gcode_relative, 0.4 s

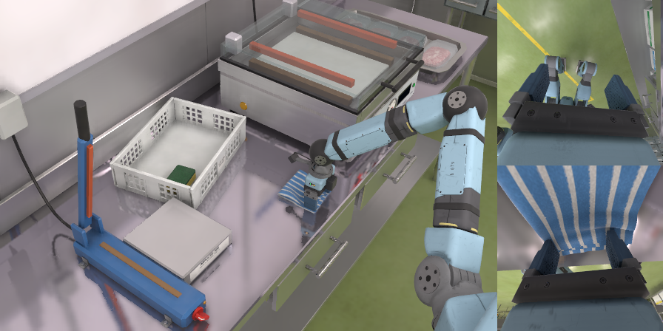R 216 -759 866, 0 0 -100, -65 -76 0, 79. L 575 -14 1030, 0 0 -100, 0 -100 0, 94. Camera 609 421 2071, -11 -74 -66, -99 15 1

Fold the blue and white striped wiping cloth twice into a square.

T1 G91 G1 X-21.1 Y8.7 Z0.2 A-0.1 B-0.1 C-0.9 S79.4
T2 G91 G1 X0.0 Y0.1 Z0.0
